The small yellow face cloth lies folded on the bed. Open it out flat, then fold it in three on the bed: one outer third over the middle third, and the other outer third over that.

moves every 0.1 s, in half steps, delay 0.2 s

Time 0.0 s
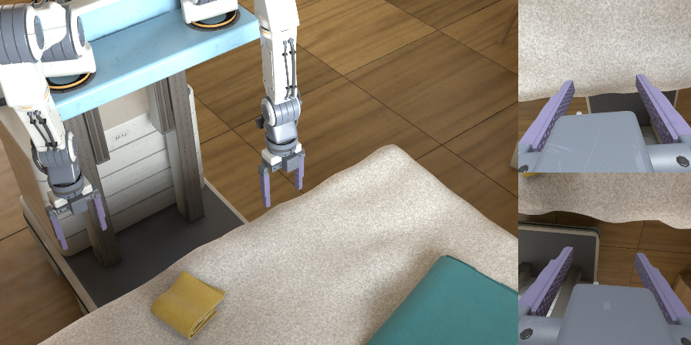C543 R394782510500600500419500441080e396646495 L500787544500600500419500441080e495651554

hold
R512492499500496500500 L499488488498506500500
R532480495500490500500 L497470470496516498500
R560460495500482500500 L496448450494528499500
R582444495500476500500 L494432434492536497500
R598432498500470500500 L492424426490542497500
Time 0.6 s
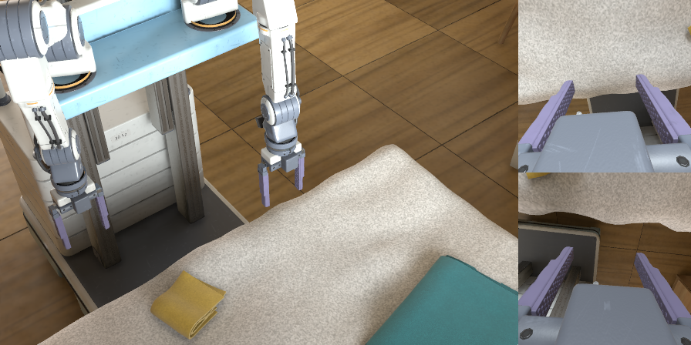C543 R398779509500600500422500437080e400643498 L500784540501600498415500447080e493648555

R606426497500466500497 L491418420490544495500
R608424497500466500500 L491418420490546495500
R608424497500466500500 L491418420489544493500
R608424495500466500500 L493418420489544493500
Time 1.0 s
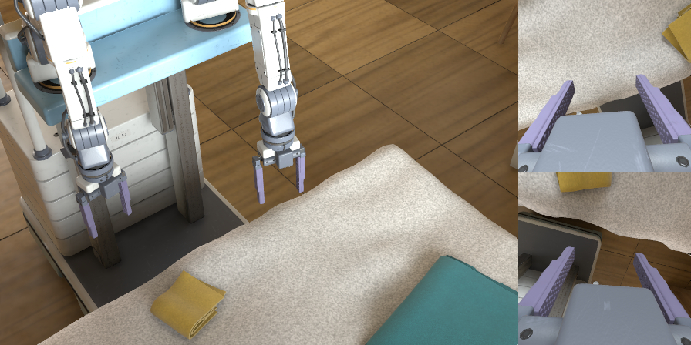C543 R415767509500600500435500424077e413630513 L499771527502600492405500470080e487639558

R608424495500466500500 L493418420489544493500
R610426497496470502500 L493418420491544493500
R610428497488474505500 L491418420491544491500
R598436496481482510500 L491418420491544489500
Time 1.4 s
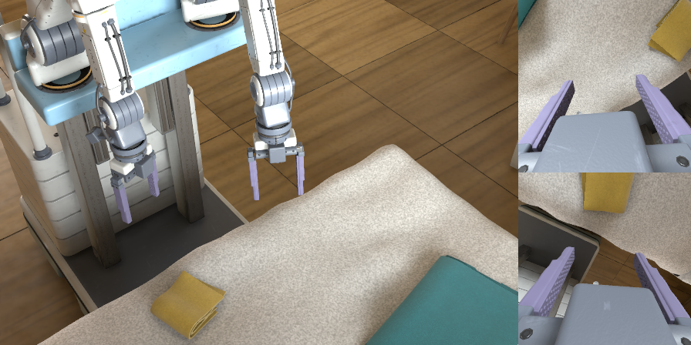C543 R433754508499600499450499413077e418622528 L498757514503599486400503495080e482633562

R580446497477490510500 L491418420491544489500
R552464498479496510500 L493418420491544489500
R528480498 L493418420491544489500
L493418418491544489500
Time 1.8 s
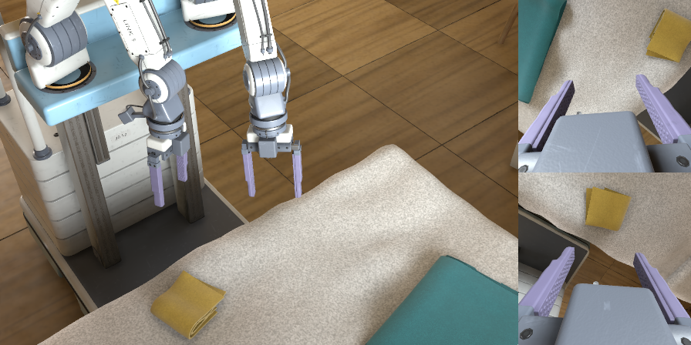C543 R447745507494599488458486410077e421619538 L496743501505598480402509520080e478630564

L491418420491542487500
L492424424491540487500
L492432432493536487500
L496450450495526490500
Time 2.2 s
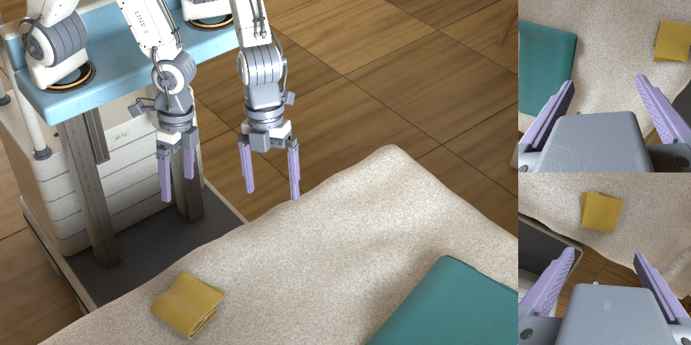C543 R449744507493599485458483411077e422619539 L495730487506596473411518543080e476629564

L498472472
L499488490498506498500
hold
hold
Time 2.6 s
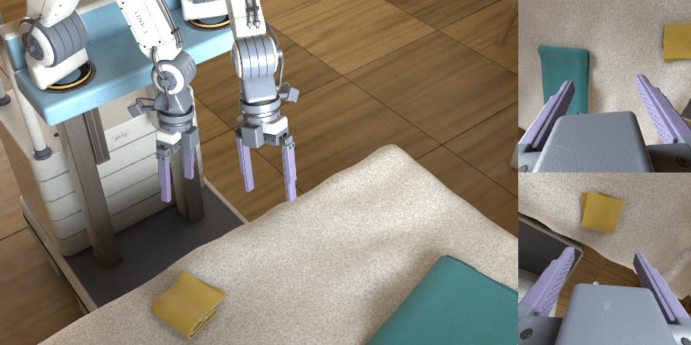C543 R449744507493599485458483411077e422619539 L495723481507595471418522552080e475629563

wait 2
R500504500 L500504500
R500514500e500514500 L500514500e500514500
R500526500e498526500 L500526500e500526500
R500536500e498538502 L500538500e500540500
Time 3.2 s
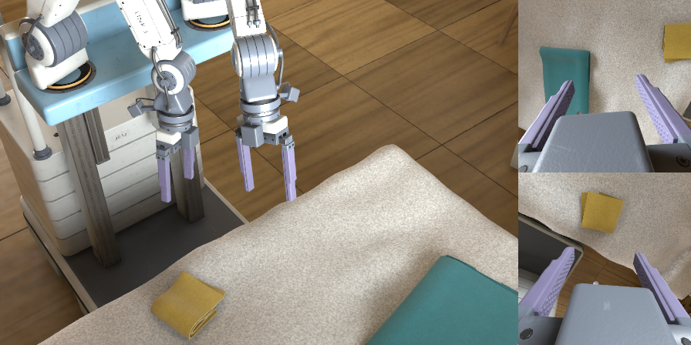C543 R449744507493599485458483411077e422619539 L495723481507595470418523552080e475630564

R500546500e498546500 L500546500e500546500
R500556500e502552498 L500554500e500552498
R500566500e507560493 L500566500e502558496
R500562500e506558496 L500562500e502558498
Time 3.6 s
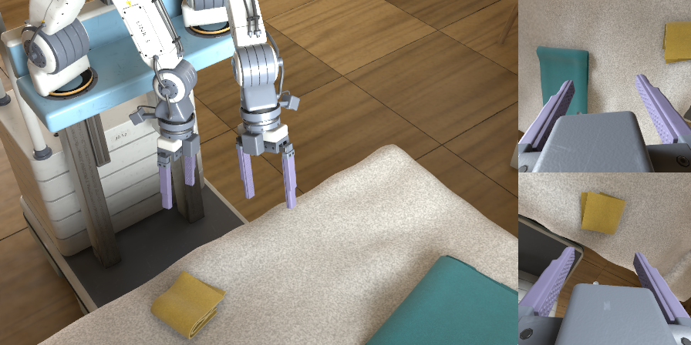C543 R449751507493599485458483411077e422626539 L495730481507595470418523552080e475637563

R500558500e502556500 L500558500e500556498
R500556500e500556500 L500556500e500554500
R500556500e500556500 L500556500e500556500
R500556500e500556500 L500556500e500556500
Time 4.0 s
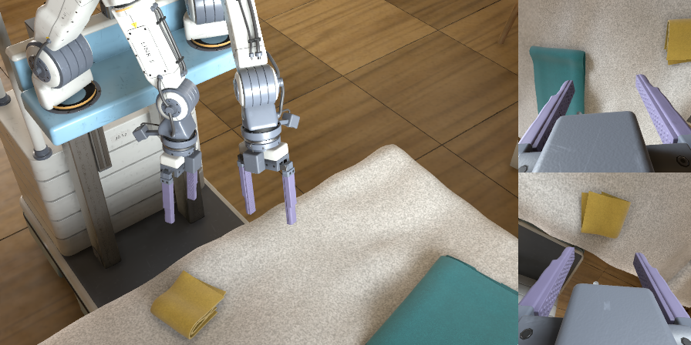C543 R449761507493599485458483411077e423636538 L495740481507595470418523552080e475647563

R500554500e498554502 L500554500e500554500
R500554500e500554500 L500554500e500554500
R500552500e498552500 L500552500e500552500
R500552502e498552502 L500550500e500552500
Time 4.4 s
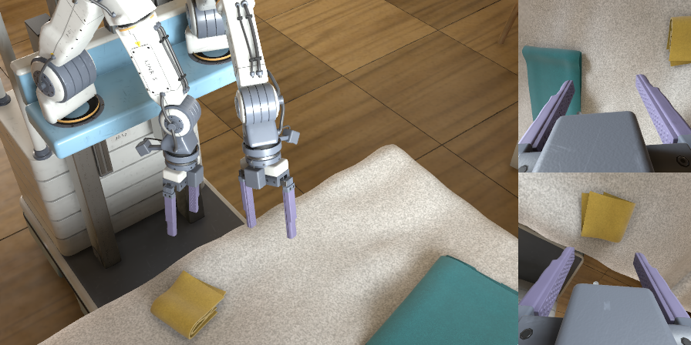C543 R449771507493599485458483411077e423645538 L495750481507595470418523552080e475656563

R500554502e500554500 L498552500e500554500
R500552500e498552502 L498552500e500554502
R500554500e498554500 L500554500e500554500
R500554500e500554500 L500556500e500554500
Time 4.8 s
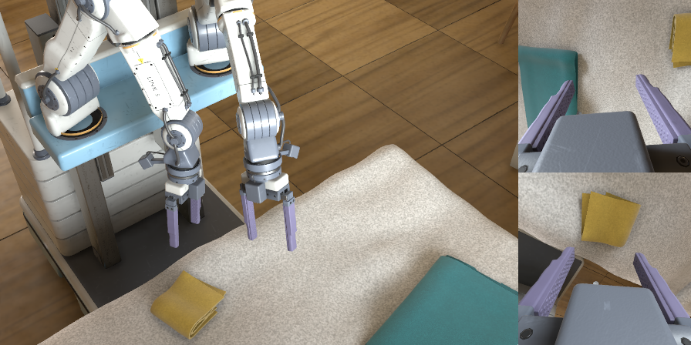C543 R449779507493599485458483411077e423654539 L495759481507595470418523552080e475665563

R500552500e500552500 L500554500e500554500
R500552500e500552500 L500554500e500552500
R500552500e500552500 L500552500e500552500
R500552500e500552500 L500552500e500552500
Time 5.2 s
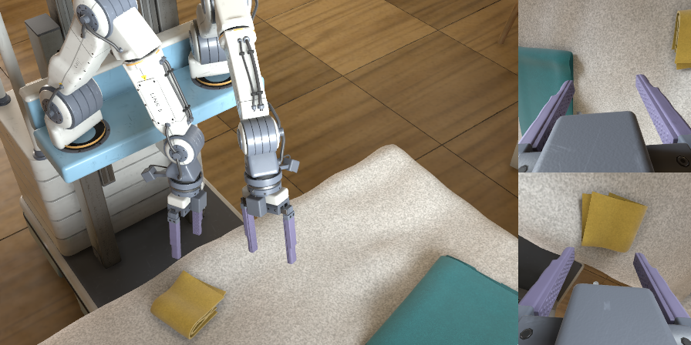C543 R449788507493599485458483411077e423663539 L495768481507595470418523552080e475674563

R500552500e498552500 L500550500e500552502
R500554500e500554500 L500552500e500554500
R500554500e500554500 L500552500e500554500
R500552500e498552500 L500552500e500554500
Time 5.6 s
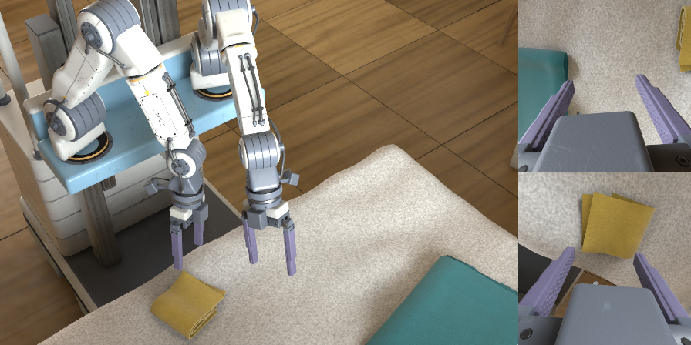C543 R449797507493599485458483411077e423672539 L495776481507595470418523552080e475683563

R500550500e498552502 L500552502e500552502
R500546500e494550504 L500548502e500552502
R500540500e491546507 L500540500e498548504
R500530500e492534505 L500528500e500538504
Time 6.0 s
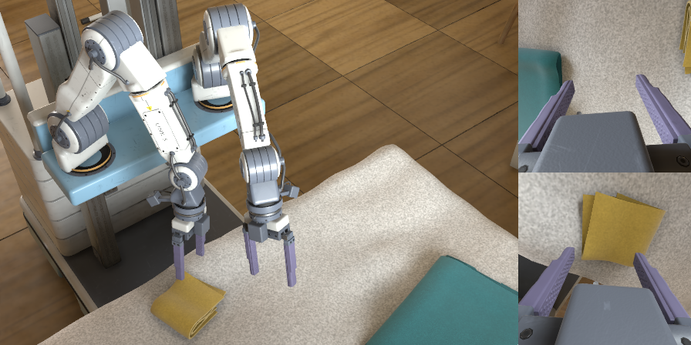C543 R449806507493599485458483411077e423681539 L495785481507595470418523552080e475691563

R500518500 L500516500
hold
hold
hold
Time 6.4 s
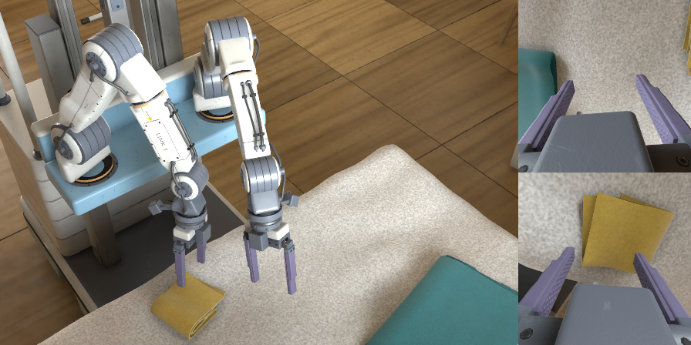C543 R449811507493599485458483411077e422685539 L495790481507595470418523552080e475696564

hold
hold
R508514497
R515530493502498498500
R525548490
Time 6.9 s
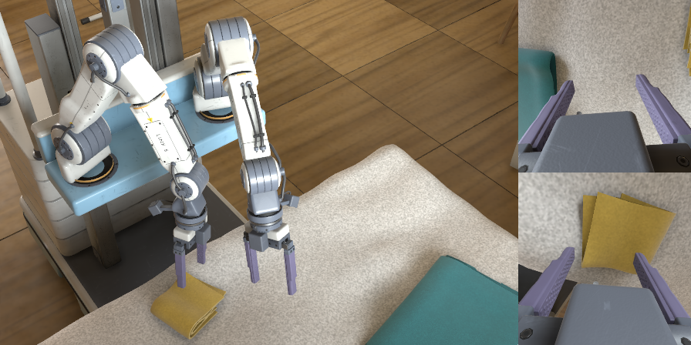C543 R449811507493599485458483411077e422686539 L495790481507595470418523552080e475696564

R527556488502498498500
R523556490502498500500
R515550493
R508540495
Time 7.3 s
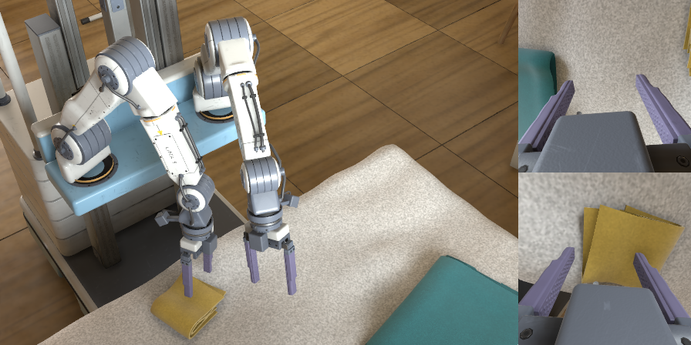C543 R453820505494599486459485410077e429692534 L495790481507595470418523552080e475696564

R502532498
R500522500
hold
hold
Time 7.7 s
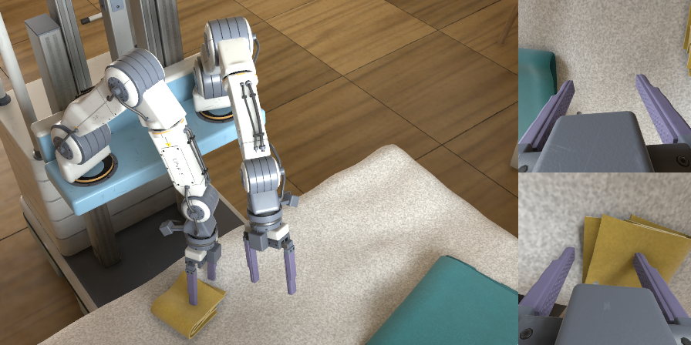C543 R454824505494599488460486409076e432694532 L495790481507595470418523552080e475696564

hold
R497518494494500503491
R495518488
L500500498
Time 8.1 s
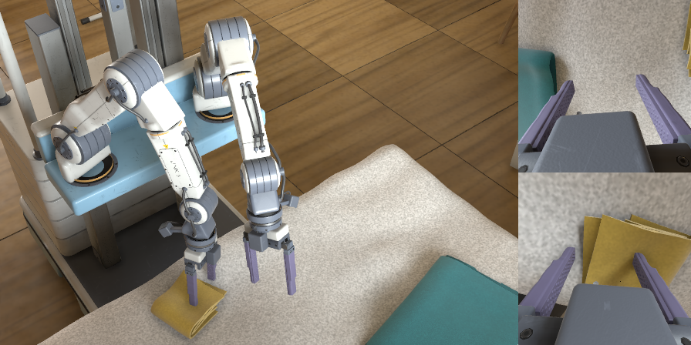C543 R454824505495599489460488409076e431695531 L494790481507595470418523552080e475696563

R495514486494500503497
R495514488492500503500 L500500498
hold
hold
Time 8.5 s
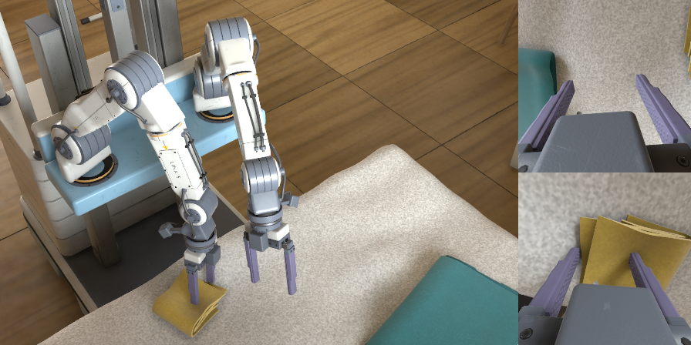C543 R454824505495599490460489409065e431695531 L495790481507595470418523552080e475696564

hold
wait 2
R497510494498500502500
R500506498502500500500
R501506492
